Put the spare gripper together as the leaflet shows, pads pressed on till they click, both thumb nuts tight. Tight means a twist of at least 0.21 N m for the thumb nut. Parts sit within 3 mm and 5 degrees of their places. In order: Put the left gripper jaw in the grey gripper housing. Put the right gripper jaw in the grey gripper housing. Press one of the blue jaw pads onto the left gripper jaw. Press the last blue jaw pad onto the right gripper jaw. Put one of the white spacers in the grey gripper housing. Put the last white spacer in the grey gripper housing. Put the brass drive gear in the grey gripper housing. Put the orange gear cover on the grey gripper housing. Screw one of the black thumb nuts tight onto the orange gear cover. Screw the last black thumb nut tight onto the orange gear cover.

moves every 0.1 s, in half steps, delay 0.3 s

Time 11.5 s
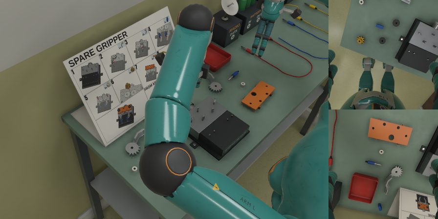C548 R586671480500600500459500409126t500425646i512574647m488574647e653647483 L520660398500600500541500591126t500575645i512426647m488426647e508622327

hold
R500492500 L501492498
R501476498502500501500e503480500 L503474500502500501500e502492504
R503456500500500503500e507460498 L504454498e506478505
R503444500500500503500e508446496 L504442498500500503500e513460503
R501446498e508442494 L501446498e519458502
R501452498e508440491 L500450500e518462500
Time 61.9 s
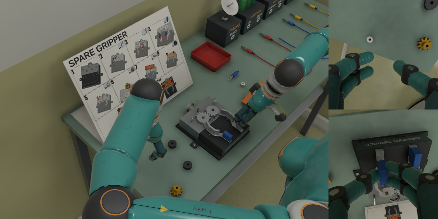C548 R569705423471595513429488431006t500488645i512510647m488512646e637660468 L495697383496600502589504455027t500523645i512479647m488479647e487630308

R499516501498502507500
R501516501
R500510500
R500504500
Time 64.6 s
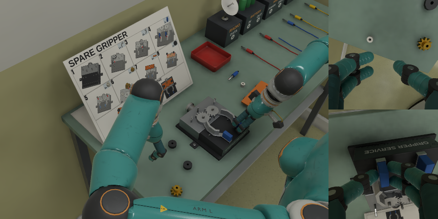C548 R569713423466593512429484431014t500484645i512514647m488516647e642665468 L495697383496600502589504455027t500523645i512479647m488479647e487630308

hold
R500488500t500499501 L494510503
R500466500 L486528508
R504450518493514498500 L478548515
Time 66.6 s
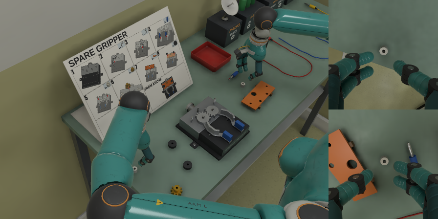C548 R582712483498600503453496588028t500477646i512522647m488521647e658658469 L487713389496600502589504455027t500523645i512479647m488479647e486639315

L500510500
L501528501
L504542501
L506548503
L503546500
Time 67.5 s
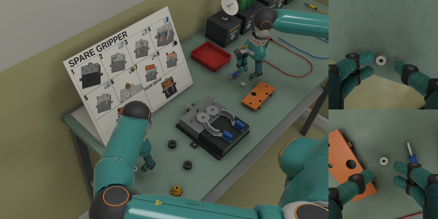C548 R583713484498600503453496588028t500477646i512522647m488521647e657658469 L487723389496600502589504455027t500523645i512479647m488479647e486644316

hold
hold
Lt500496500i500505500m500505500
hold
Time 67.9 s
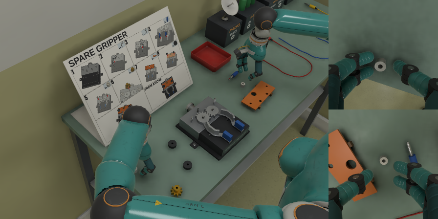C548 R583712484498600504454496589028t500477646i512522647m488521647e657658469 L488726389496600502589504455027t500523645i512479647m488479647e487646317

Lt500496500i500505500m500505500
Lt500496500i500505500m500505500
Lt500496500i500505500m500505500
Lt500496501i500505500m500505500
Lt500496501i500505500m500505500
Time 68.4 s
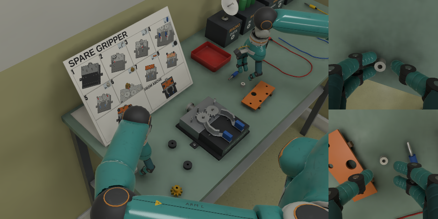C548 R583712484498600503454496589028t500477646i512522647m488521647e657658469 L488726389496600502589504455019t500519645i512483647m488483647e487646317

Lt500496500i500505500m500505500
Li500505500m500506500
Li500501499m500502499
Lt500494498i500503498m500503498
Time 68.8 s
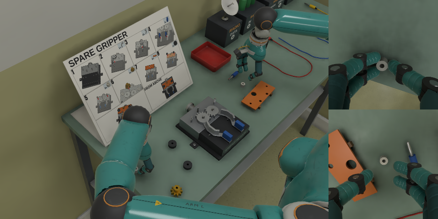C548 R583712484498600503454496589028t500477646i512522647m488521647e657658469 L488726389496600502589504455009t500514646i512489647m488488647e486646317

Lt500493497i500504498m500504497
Lt500493497m500505498
hold
Lt500494498
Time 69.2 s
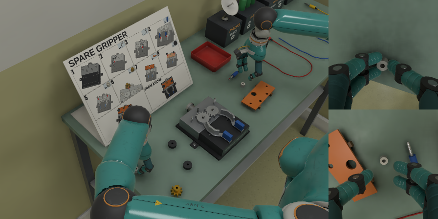C548 R583712484498600503454496589028t500477646i512522647m488521647e657658469 L488726389496600502589504455006t500514646i512490647m488490647e486646317

hold
hold
L500476500
L503452503
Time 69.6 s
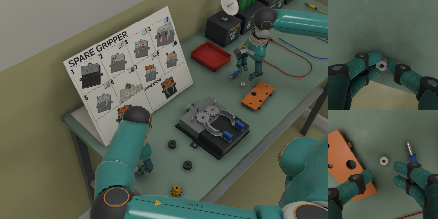C548 R583712484498600503454496589028t500477646i512522647m488521647e657658469 L488726389496600502589504455005t500512645i512490647m488490647e486646317

L524436522500504500500e503464514
L549436542500510500500e506466538
L568444562500514500500
L576458574500516500500
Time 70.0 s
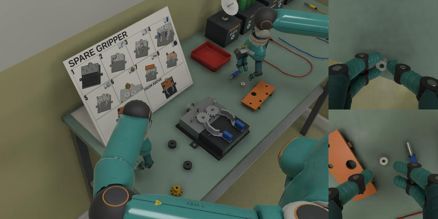C548 R582712484498600504454496589028t500477646i512522647m488521647e657658469 L488720390496600502589504455005t500512646i512490647m488490647e486644316

L579462576500518500500
L579464576500518500500
L582468576500516500500
L586474578500516500500
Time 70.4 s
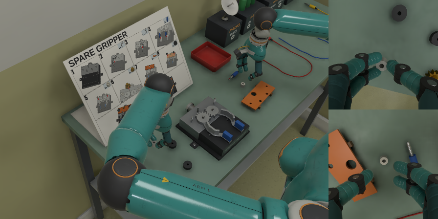C548 R583713484498600503454496589028t500477646i512522647m488521647e657658469 L501709402496600503585505447005t500512646i512490647m488490647e489638328

L582488574500516500500
L571502568500516500500
L547518546500510500500
L525528523501506499500
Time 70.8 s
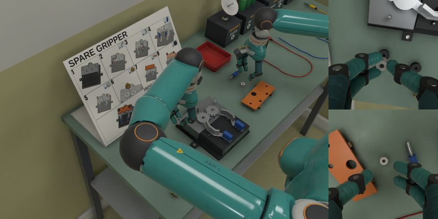C548 R583712484498600504454496589028t500477646i512522647m488521647e657658469 L522702420497600503576504435005t500512646i512490647m488490647e497637346

L508522509
hold
hold
hold
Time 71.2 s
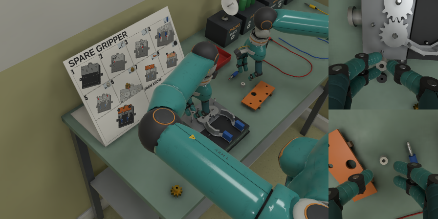C548 R583713484498600503454496589028t500477646i512522647m488521647e657658469 L531706429497600503571504430005t500512646i512490647m488490647e505639358

L501502501501500501500
L500506503
L500512503
L499516501
L500512500
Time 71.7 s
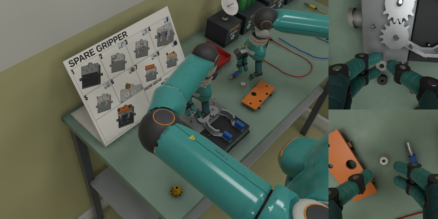C548 R583712484498600503454496589028t500477646i512522647m488521647e657658469 L531707429497600504571505430005t500512646i512490647m488490647e505640358

hold
hold
L500510500
L499520499
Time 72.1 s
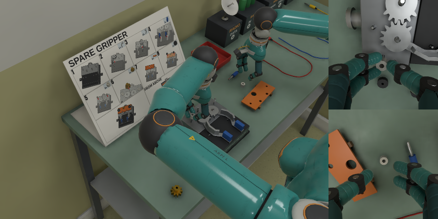C548 R583713484498600503454496589028t500477646i512522647m488521647e657658469 L531709429497600504571505430005t500512646i512490647m488490647e505641358

L499524499
L499522499
L501518499
L501512501
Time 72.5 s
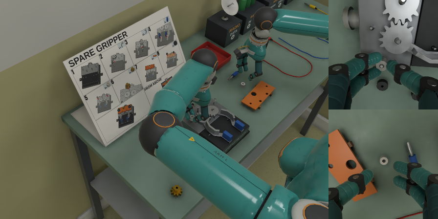C548 R583712484498600503454496589028t500477646i512522647m488521647e657658469 L531712429497600504571505430005t500512646i512490647m488490647e505643358

L501506501
L500502500
hold
hold
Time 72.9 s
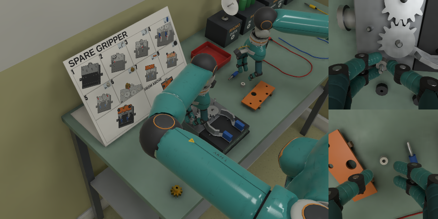C548 R583712484498600503454496589028t500477646i512522647m488521647e657658469 L531715429497600504571505430005t500512646i512490647m488490647e505645358

Lt500498499i500503499m500503499
Lt500501500i500501500m500501500
Lt500502500i500498500m500498500
Lt500503500i500497500m500497500
Lt500504500i500496500m500496500
Lt500509501i500491500m500491500
Lt500510501
Lt500510501m500495500
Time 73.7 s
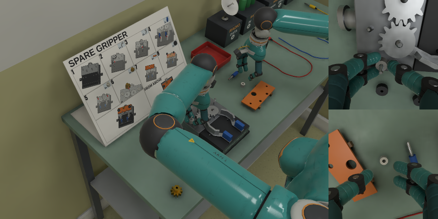C548 R583713484498600503454496589028t500477646i512522647m488521647e657658469 L531715429497600504571505430009t500514645i512488647m488488647e505645358

Lt500508501i500498500
hold
R500510500 L500490500
R499526499 L500468500
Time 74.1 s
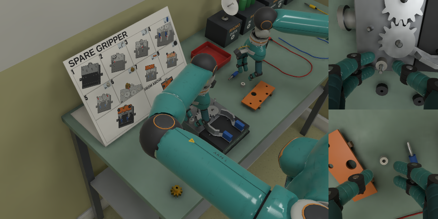C548 R583712484498600503454496589028t500477646i512522647m488521647e657658469 L531715429497600504571505430023t500521645i512481647m488480647e505645358

R499542496 L497448486500492500500t500498500e492462489
R497550497 L491440459500480500500t500496500
R499548499 L486454430499468499500t500496500
R499538499 L480480408499456499500
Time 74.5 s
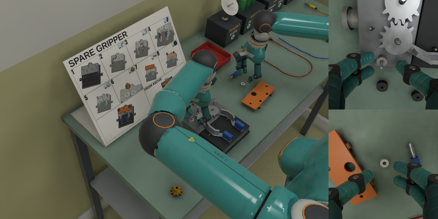C548 R582716484498600503454496589028t500477646i512522647m488521647e657659469 L531711429497600504572505431029t500526646i512480647m488480647e505643358

R497522500 L479500395499450499500
R499510501 L479508392499448499500
L482514392499448499500
L482520392497448500500
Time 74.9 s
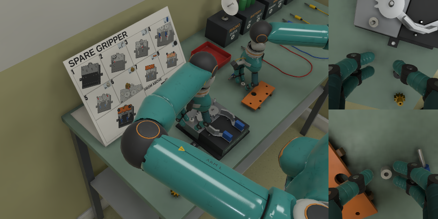C548 R582726483498600503454496589028t500477646i512522647m488521647e657664468 L527703412496600503588505453025t500522646i512480647m488480647e497636347

L482522398497450500500
L482516406500454500500
L484512423500462500500
Rt500501499 L488510445497472500500e495492452
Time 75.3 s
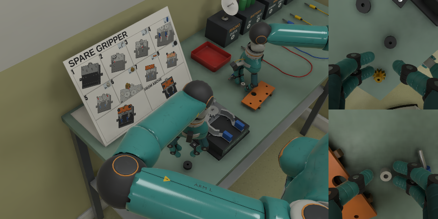C548 R582726483498600503454496589028t500477646i512522647m488521647e657664468 L523706389496600501599504490025t500522646i512480647m488480647e489635327

L492508469497484500500
L496502487
L499500499500498500500
Rt500499501 L500500500
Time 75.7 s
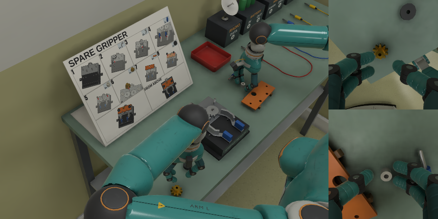C548 R582726483498600503454496589027t500478645i512522647m488521647e657664468 L520709374496600499599504515024t500522646i512480647m488480647e486634311

hold
Rt500504500i500494499m500495500
Rt500505500i500494500
Rt500506500i500494500m500495500
Rt500505500i500495500m500495500
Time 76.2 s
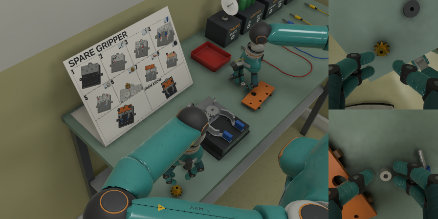C548 R582726483498600503454496589027t500477646i512522647m488521647e657664468 L519709373496600500598504517024t500522646i512480647m488480647e486634310

Rt500505500i500494500m500495500
Rt500505500i500494500m500495500
Rt500505500i500494500m500495500
Rt500500499i500494500m500499500
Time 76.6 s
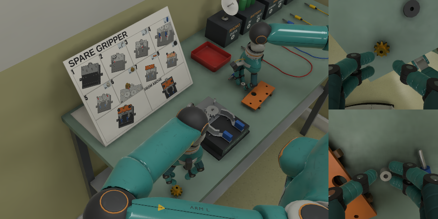C548 R582726483498600503454496589015t500483646i512515647m488516647e657664468 L519709373496600499598504517024t500522646i512480647m488480647e486634310

Rt500500499i500494499
Rt500504499i500498499m500497499
Rt500508498i500498498m500495498
Rt500507498i500500499
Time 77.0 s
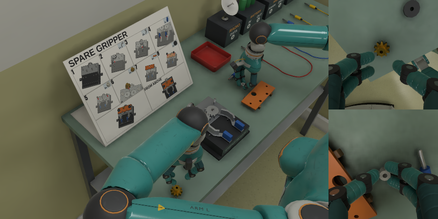C548 R582726483498600503454496589008t500487646i512510647m488512647e657664468 L519709373496600499598504517024t500522646i512480647m488480647e486634310

Ri500498499
R500486500
R499462499
R486440488500496500500
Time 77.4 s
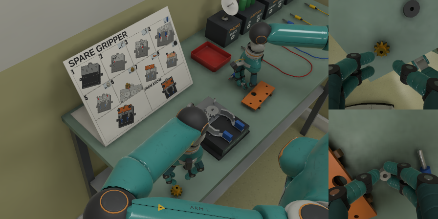C548 R582726483498600503454496589006t500488646i512509647m488512647e657664468 L519709373496600499598504517024t500522646i512480647m488480647e486634310

R467430465500490500500
R447434442500484500500
R436446428500480500500i500497498m500495498
R431456422500478500500
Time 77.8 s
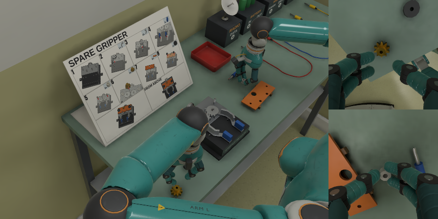C548 R581719482498600503453496588006t500488646i512509647m488512647e656662469 L520709373496600499598504517024t500522646i512480647m488480647e486634310

R427460421500478500500i500497499
R427470421499480499500e414490488
R428488422499480499500
R443508438500484500500m500494498
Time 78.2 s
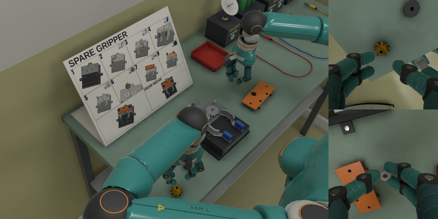C548 R568706468497600504441495581006t500488646i512509646m488512647e643659469 L519709373496600499598504517024t500522646i512480647m488480647e486634310

R468524461501490501500
R486524483t500506498
R497514494
R499504499i500497499
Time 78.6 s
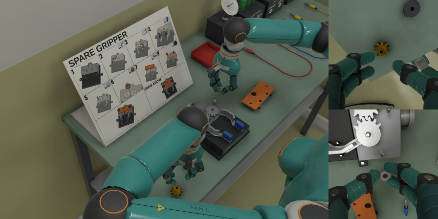C548 R553703452497600503430496571006t500488646i512509647m488512647e626659466 L519709373496600499598504517024t500522646i512480647m488480647e486634310

R500500500i500496499
hold
R500500500
R500502500
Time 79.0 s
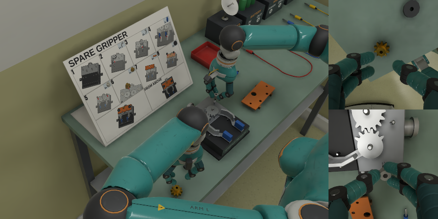C548 R551707450497600503429495570005t500488646i512509647m488512647e625661465 L519709373496600499598504517024t500522646i512480647m488480647e486634310

R500508500
R500514500499500499500
R499514499
R500508500
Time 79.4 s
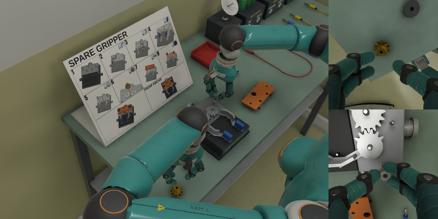C548 R551707450496600503429495570005t500488646i512508647m488512647e625661465 L519709373496600500598504517024t500522646i512480647m488480647e486634310

hold
R500500500
hold
R500506500
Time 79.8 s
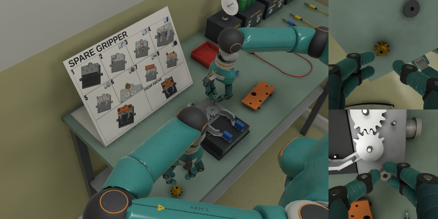C548 R551709450497600503429496570005t500488646i512508647m488512647e624662465 L519709373496600499598504517024t500522646i512480647m488480647e486634310

R500516500501500501500
R501522499
R501522499
R500518500
R500514500
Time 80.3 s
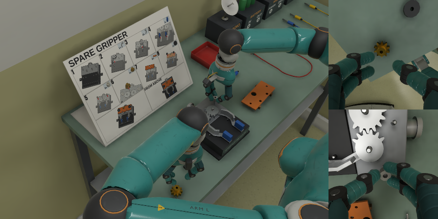C548 R551711450497600503429496570005t500488646i512508647m488512647e625663464 L519709373496600499598504517024t500522646i512480647m488480647e486634310

R500510500
hold
hold
Rt500503499i500499499m500497499 Lt500502500i500497500m500497500
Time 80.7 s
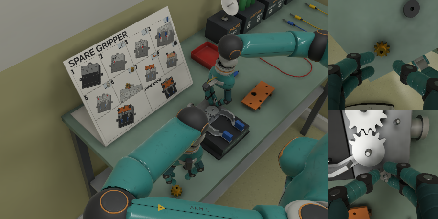C548 R551715450497600503429495570005t500488646i512508647m488512647e625665464 L519709373496600499598504517024t500522646i512480647m488480647e486634310

Rt500499500i500499500m500499500
Rt500498500i500502500m500502500
Rt500497500i500503500m500503500
Rt500496500i500504500m500504500
Rt500491500i500511500m500508500
Rt500490501i500511500
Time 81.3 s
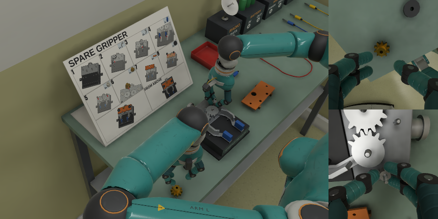C548 R551715450496600503429495570008t500487646i512509647m488513647e625665464 L519709373496600499598504517029t500523646i512478647m488478647e486634310

Rt500490501i500507500m500503500
hold
hold
R500490500 L500504500
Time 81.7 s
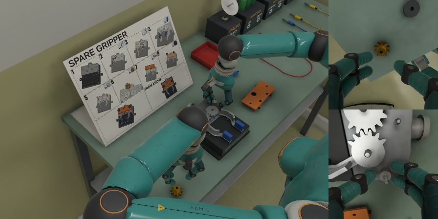C548 R551715450496600503429495570023t500480645i512519647m488520647e625665464 L519709373496600499598504517029t500524646i512477647m488477647e486634310

R500470500 L499514499
R510448507500486500500t500501500 L499520499
R531438518500466497500t500504500 L499522499
R552444528500444497500 L499530499
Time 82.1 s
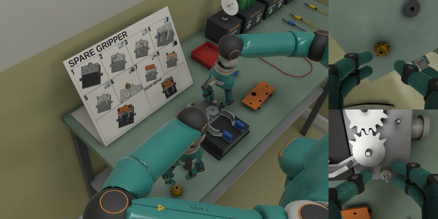C548 R551714450497600503429496570028t500475646i512520647m488520647e625665464 L519710373496600500598504517029t500524646i512477647m488477647e486634310

R567466535500424497500 L499544499
R577484540500412497500 L497548500
R578488538501410496500 L497540500
R580486537501410496500 L499526499
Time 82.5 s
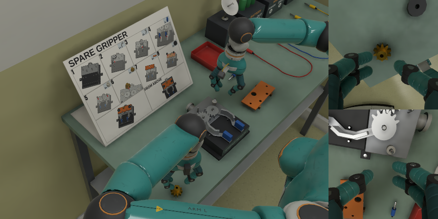C548 R559702454497600502410496544025t500478646i512520647m488520647e631658467 L519716373496600499598504517029t500524646i512477647m488477647e486637310

R579488535499410496500 L499512499
R577490537499412496500e578468500
R573490538499416496500 L500500500
R560490531500432497500
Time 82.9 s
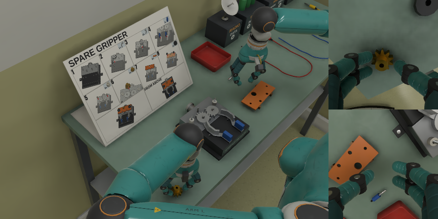C548 R577699462498600502402498478024t500479646i512520647m488520647e649653470 L518723372496600499598504517029t500524646i512477647m488477647e486643311

R543496519499450499500
R527498510499468499500
hold
hold
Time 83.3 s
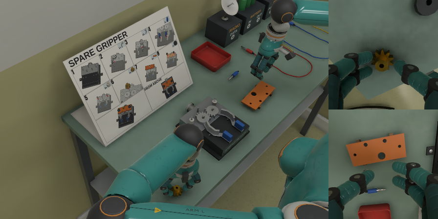C548 R591697469499600500429500430024t500479646i512520647m488520647e665647470 L519723372496600500598504517029t500524646i512477647m488477647e486643311

hold
hold
Lt500494500i500505500m500506500
Li500506500
Lt500494500i500506500m500506500
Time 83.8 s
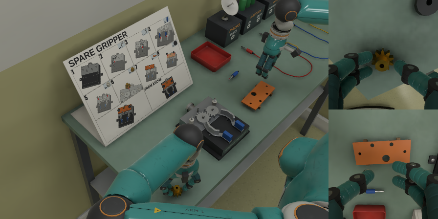C548 R593697470500600500436500423024t500479646i512520647m488520647e668646469 L518723372496600499598504517029t500524646i512477647m488477647e486643311

Lt500494499i500506499m500507499
Lt500494500i500506500m500506500
Lt500494500i500506500m500506500
Lt500499500i500502500m500505500
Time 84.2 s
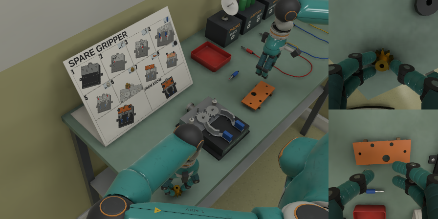C548 R593697470500600500436500423024t500479646i512520647m488520647e668646469 L518723372496600499598504517017t500517646i512483647m488483647e486643311

Lt500497499i500502499m500502499
Lt500494497i500504498m500504498
Lt500490496i500507497m500505497
Lt500492497i500505498m500504498
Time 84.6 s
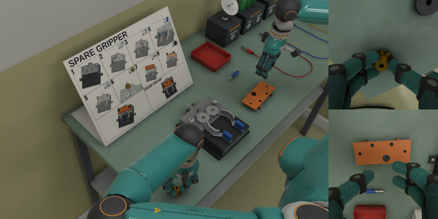C548 R593697470500600500436500423024t500479646i512520647m488520647e668646469 L518723372496600499598504517010t500514646i512486647m488488647e486643311

Lt500493497
hold
Lm500505498
hold
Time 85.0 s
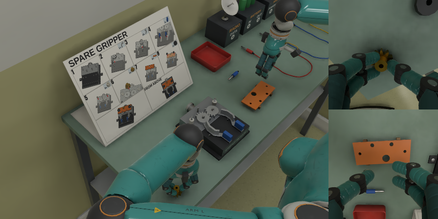C548 R593697470500600500436500423024t500479646i512520647m488520647e668646469 L518724372496600499598504517008t500513646i512487647m488488647e486643311

L500496500t500493497i500505498
L501476501
L503452506
L509436533500494500500e504464527
L514432564500486500500t500492497i500506498m500505498e507466560
L521440591499480499500t500491497m500506498e514478587
